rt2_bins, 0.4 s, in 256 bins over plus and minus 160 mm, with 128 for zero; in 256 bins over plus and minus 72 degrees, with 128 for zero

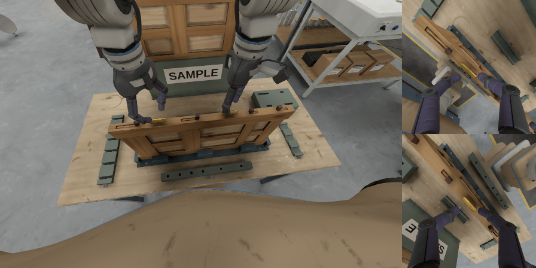R 347 -131 318, 0 1 -100, -76 65 0, 35, tips 0 -26 146, 0 26 147. L 346 87 317, 0 0 -100, 74 -67 0, 32, tips 0 25 146, 0 -24 146. Base. Camera 104 -9 610, 48 -6 -88, -13 -99 0

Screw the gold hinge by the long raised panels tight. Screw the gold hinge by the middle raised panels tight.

0 127 128 147 128 128 128 185 128 128 128 128 128 128 127 128 146 128 128 128 188 128 128 128 128 128 128 128 128 128
